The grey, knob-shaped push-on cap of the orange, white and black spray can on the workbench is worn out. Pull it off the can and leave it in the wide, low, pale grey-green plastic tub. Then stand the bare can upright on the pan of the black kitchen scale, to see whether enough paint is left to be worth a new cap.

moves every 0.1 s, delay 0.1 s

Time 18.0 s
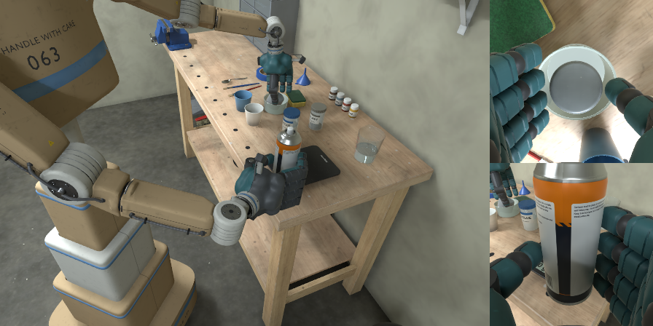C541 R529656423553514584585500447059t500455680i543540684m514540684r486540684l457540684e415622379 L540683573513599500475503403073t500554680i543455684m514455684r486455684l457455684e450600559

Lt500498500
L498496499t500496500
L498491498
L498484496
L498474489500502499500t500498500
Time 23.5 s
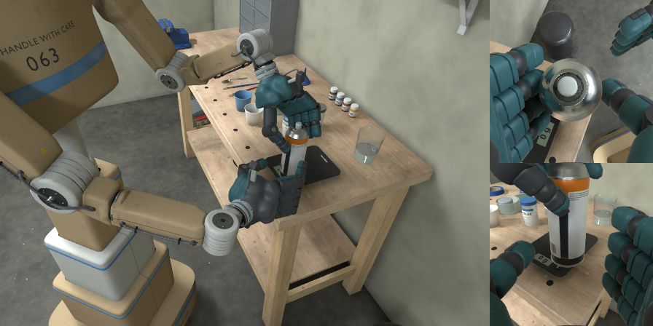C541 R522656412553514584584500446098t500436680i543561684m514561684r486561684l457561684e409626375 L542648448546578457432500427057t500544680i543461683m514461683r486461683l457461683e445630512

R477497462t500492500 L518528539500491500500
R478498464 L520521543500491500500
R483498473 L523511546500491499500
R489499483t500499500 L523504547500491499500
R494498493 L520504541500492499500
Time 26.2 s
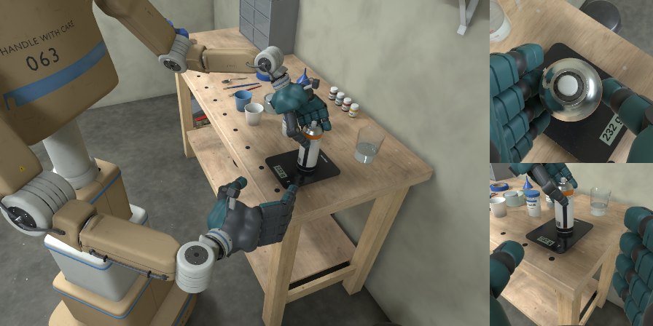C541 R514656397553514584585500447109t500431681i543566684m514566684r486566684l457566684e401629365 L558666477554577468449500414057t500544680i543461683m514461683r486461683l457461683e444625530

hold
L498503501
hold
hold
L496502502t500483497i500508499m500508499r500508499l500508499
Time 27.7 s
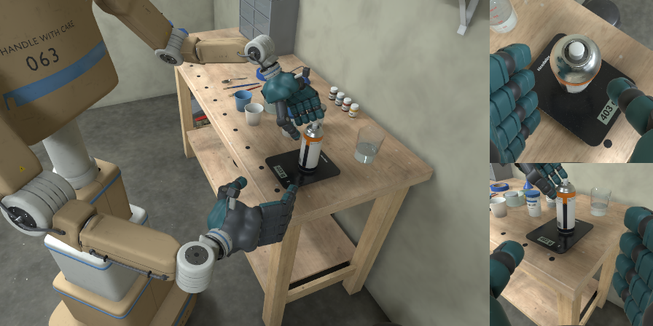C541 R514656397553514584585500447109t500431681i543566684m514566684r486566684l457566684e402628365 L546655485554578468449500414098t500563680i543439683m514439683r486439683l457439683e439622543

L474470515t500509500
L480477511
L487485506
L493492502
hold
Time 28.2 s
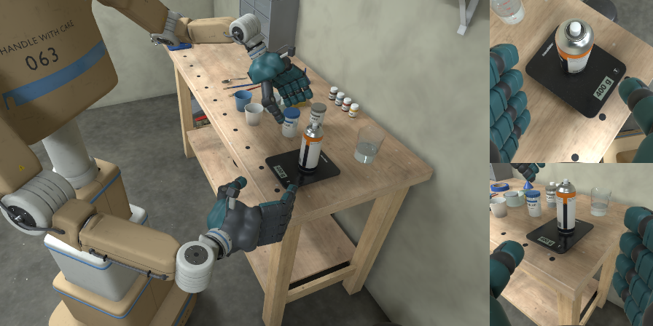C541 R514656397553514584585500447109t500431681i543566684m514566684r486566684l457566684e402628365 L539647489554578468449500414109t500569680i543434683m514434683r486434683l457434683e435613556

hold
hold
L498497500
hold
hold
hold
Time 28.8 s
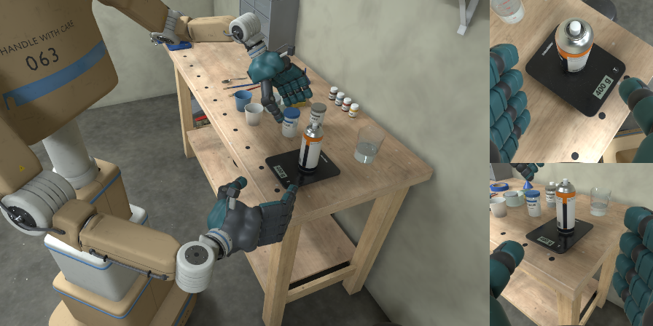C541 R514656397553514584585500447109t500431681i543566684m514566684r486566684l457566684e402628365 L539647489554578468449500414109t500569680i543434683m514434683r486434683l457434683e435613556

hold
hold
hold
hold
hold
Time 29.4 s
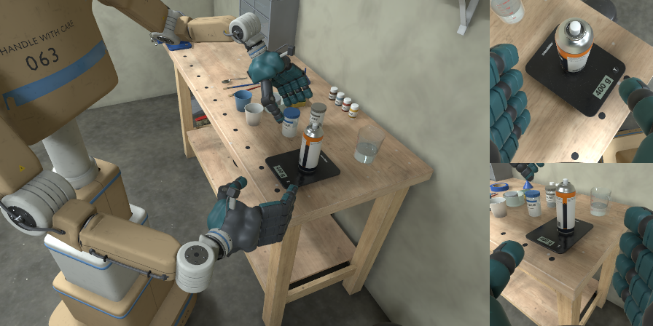C541 R514656397553514584585500447109t500431681i543566684m514566684r486566684l457566684e402628365 L539647489554578468449500414109t500569680i543434683m514434683r486434683l457434683e435613556

done
